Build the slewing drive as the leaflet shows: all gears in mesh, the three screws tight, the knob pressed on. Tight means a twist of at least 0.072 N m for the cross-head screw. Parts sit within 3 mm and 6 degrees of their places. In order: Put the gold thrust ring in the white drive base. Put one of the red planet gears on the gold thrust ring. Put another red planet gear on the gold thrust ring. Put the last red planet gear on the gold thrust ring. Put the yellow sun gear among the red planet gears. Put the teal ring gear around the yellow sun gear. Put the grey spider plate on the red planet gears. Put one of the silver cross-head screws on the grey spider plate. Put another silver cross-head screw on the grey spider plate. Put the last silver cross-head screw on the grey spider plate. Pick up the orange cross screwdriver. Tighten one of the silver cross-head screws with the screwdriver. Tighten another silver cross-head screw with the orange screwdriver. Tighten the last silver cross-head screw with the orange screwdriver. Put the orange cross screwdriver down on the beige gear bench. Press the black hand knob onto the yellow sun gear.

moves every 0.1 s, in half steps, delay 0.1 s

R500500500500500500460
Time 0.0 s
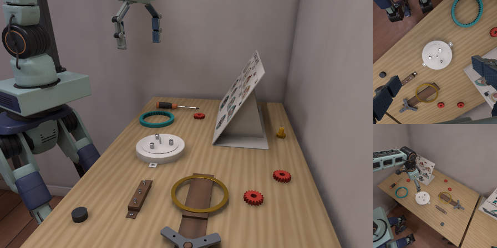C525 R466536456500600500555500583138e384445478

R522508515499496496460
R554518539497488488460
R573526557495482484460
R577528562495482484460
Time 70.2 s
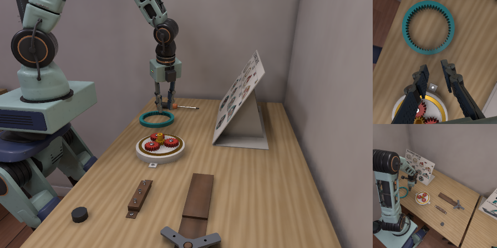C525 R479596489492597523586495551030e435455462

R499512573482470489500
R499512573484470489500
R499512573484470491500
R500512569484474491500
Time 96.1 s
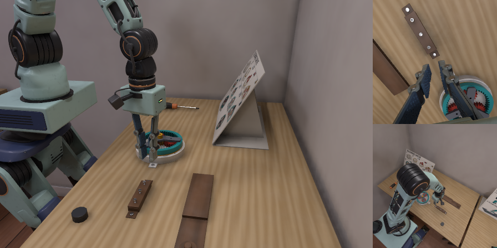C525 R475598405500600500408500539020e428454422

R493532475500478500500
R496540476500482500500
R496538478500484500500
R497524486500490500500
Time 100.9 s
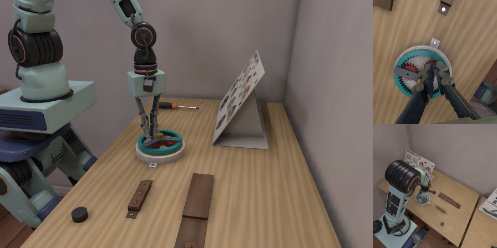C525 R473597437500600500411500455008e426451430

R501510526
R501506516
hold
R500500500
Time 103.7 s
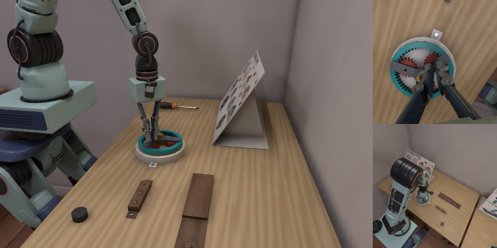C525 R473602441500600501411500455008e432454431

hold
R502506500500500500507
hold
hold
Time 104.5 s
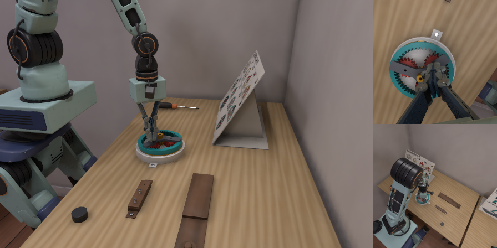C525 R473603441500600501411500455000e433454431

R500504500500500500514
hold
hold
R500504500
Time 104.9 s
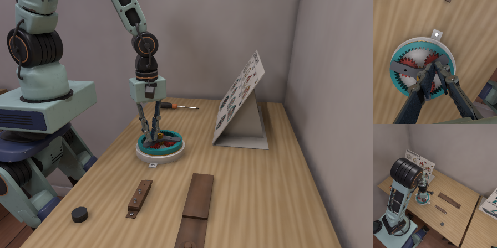C525 R473603441500600501411500455019e433454431

hold
hold
hold
R500502500
R500500500
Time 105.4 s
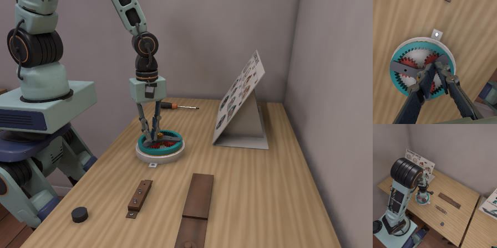C525 R473603441500600501411500455017e433454431

R500498500
R500496500
R500492500
R500488500
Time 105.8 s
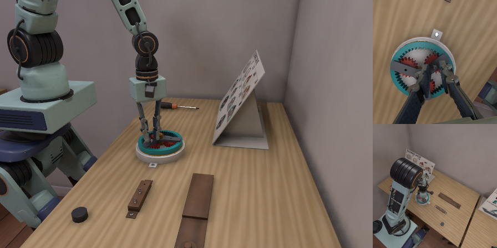C525 R473602441500600501411500455020e432454431

R500486500
R500488500
R500492500
hold
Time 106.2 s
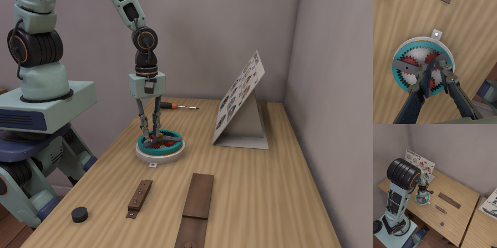C525 R473599441500600501411500455020e429452432

hold
hold
R499504464500514500500
R499508429500528500500
R499510415500532500500
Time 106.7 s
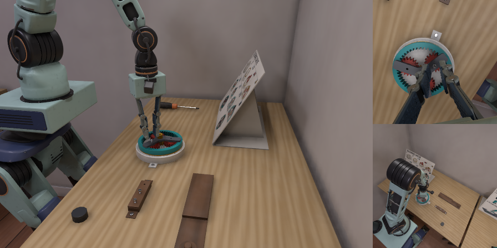C525 R473599438500600500409500458020e429452431

R499508415500530500500
R499506417500530500500
R499508417498532500500e502508475
R499508417498532500500
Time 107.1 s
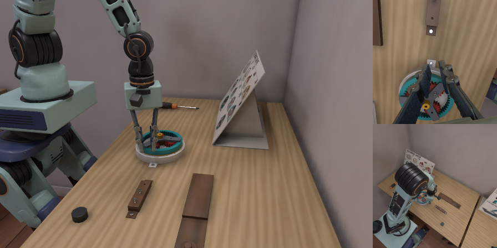C525 R473601420500600501402500481020e428454423

R499506417498530500500
R497506415498530500500
R498510419498530500500
R499520427498524500500
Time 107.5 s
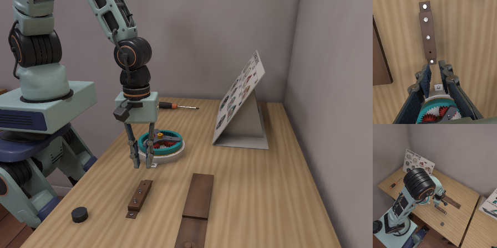C525 R472603401500600501400500505020e428457416

R499526441500514498500
R500518465500506498500
hold
R500500500
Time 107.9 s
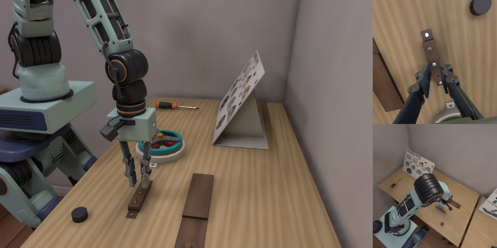C525 R471607388500600502401500517020e430461408

R500500500498500500500
hold
hold
R500516500500500500497
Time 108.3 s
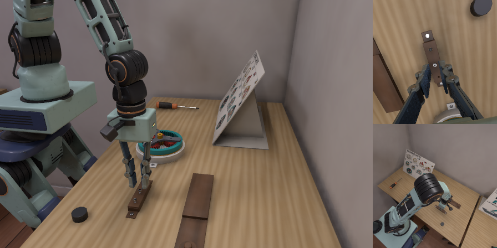C525 R472607388500600501402500517020e430461408

R500530500
R500522500
R500506500
hold
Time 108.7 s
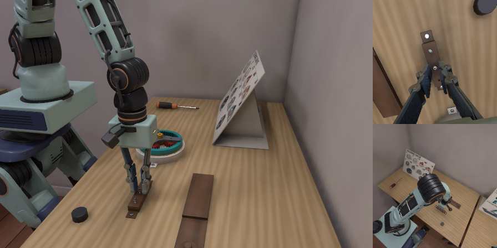C525 R472611388500600501401500517017e433463407

hold
hold
hold
R500500500500500500489
hold
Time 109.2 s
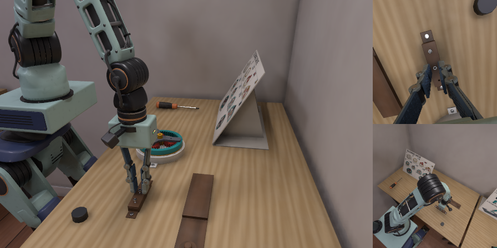C525 R472611388500600501401500517017e433463407

hold
hold
hold
hold
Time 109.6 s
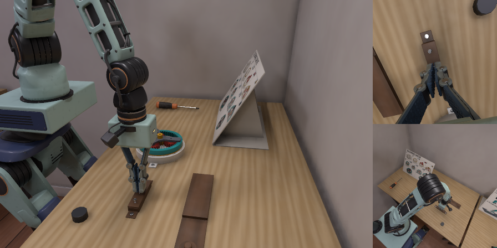C525 R471611388500600501401500517002e433463407

hold
hold
hold
hold
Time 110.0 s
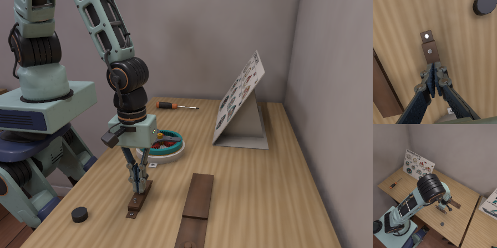C525 R471611388500600501401500517002e433463407

R500496502
R502492500500500500512
hold
R500498500
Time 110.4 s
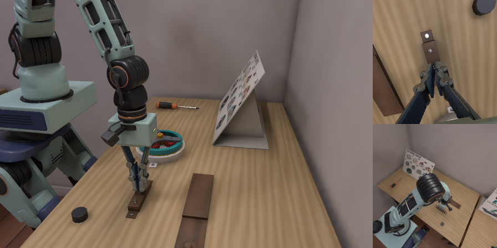C525 R472610388500600500402500517012e432463407

hold
hold
hold
hold
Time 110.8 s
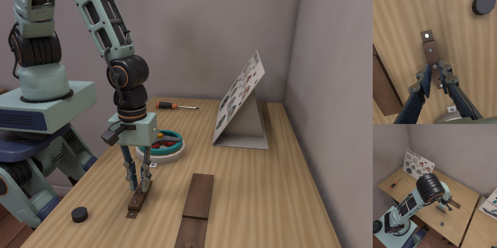C525 R472610388500600501402500517018e432462407

hold
hold
hold
R500508500
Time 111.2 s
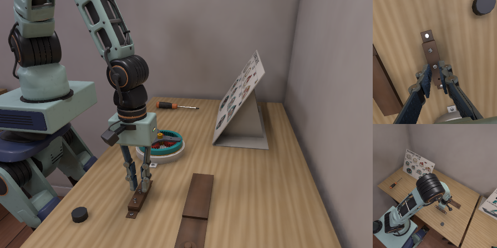C525 R472610388500600501402500517018e432462407

R498514500
R500512500
hold
R500500500
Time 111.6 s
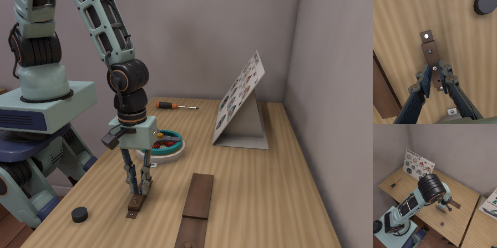C525 R472612388500600501402500517018e433464406

hold
R498500500500500500489
hold
hold
hold
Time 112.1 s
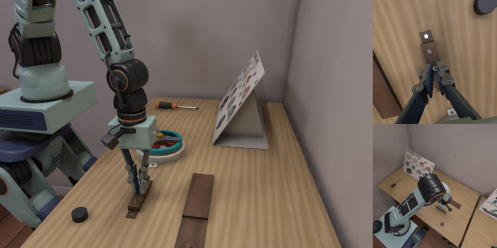C525 R471612388500600500401500517009e433464406

hold
R500500500500500500497
hold
hold
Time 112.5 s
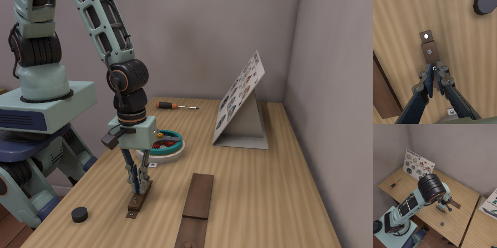C525 R471612388500600501401500517008e433464406

R500494500
R500490500
R500488500
R500488500
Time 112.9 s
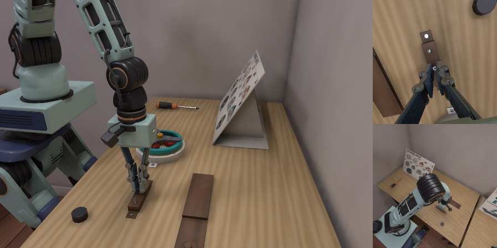C525 R471611388500600500401500517008e432463407

R500488500
R500486502
R505480517
R510474535
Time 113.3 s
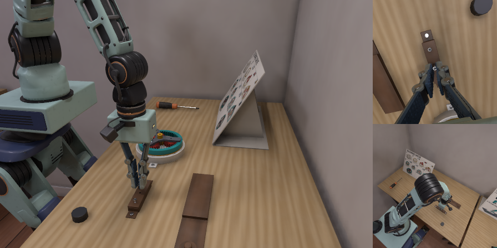C525 R471608389500600500402500517008e431461408

R512470543
R511470547
R515480562
R523492579
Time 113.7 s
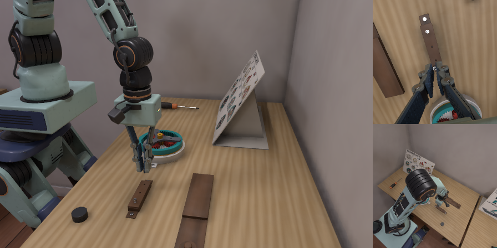C525 R474601399500600500402500517008e429457415

R526498587
R526496587
R524496587
R526496589
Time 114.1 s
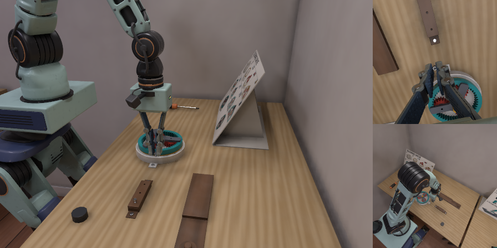C525 R480600418500600500402500517008e432455424

R526498589
R526498589
R524498589
R521496584
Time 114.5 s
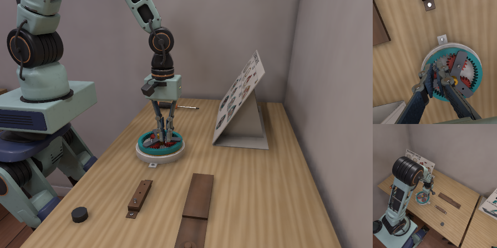C525 R486600437500600500402500517008e436455433

R514496552
hold
hold
hold
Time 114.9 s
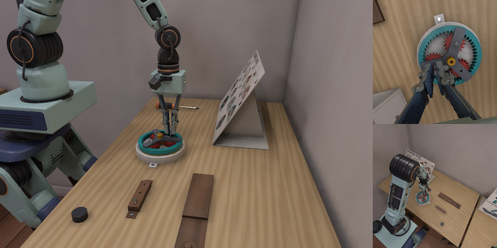C525 R488599446500600500402500517008e438456438

R500504500
R502508500
R502510500
R500510500
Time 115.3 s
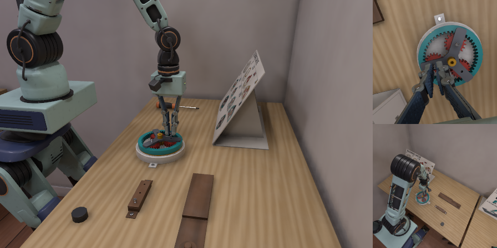C525 R488600446500600500402500517008e439456438

hold
hold
hold
R500504500
R500506500e505502507
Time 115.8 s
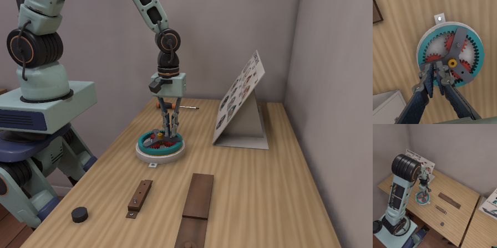C525 R488601446500600500401500517008e440457438

R500506500
R500506502
R500506500
R502506500
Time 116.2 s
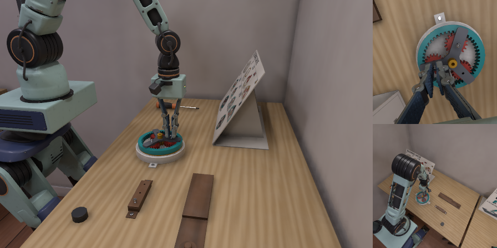C525 R488603446500600501402500517008e441458438

hold
hold
hold
R500500498500500500511
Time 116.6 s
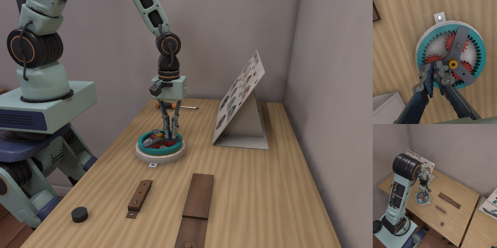C525 R488604446500600501402500517008e442458439

hold
R500500500
hold
hold
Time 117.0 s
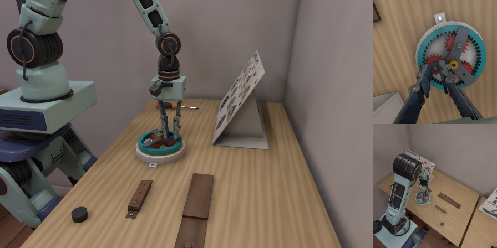C525 R488603446500600501402500517019e442458438

hold
R500484500
R500470498
R500476498
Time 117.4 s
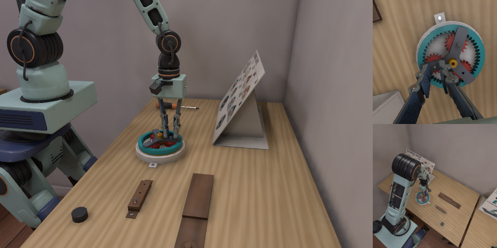C525 R488601446500600500401500517019e441457438

hold
hold
hold
R491502463
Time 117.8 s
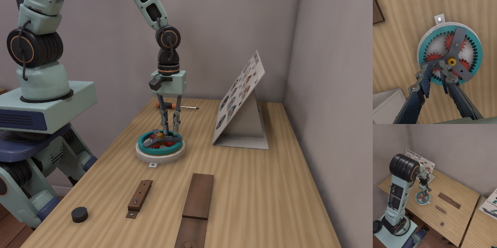C525 R488599446500600500401500517019e438456438

R481506426
R475508409
R475510409
R478510411
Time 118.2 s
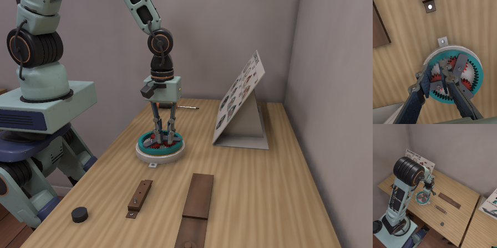C525 R484601431500600501401500517019e436456432

R476508411
R474508411
R476508411
R476508411
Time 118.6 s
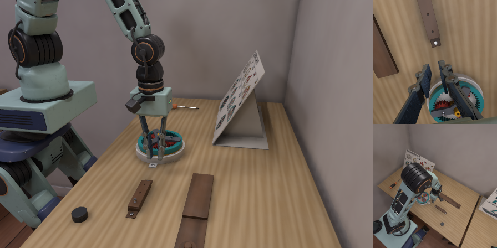C525 R479603411500600501401500517019e433457422

R476508411
R476508411
R478510413
R479520418
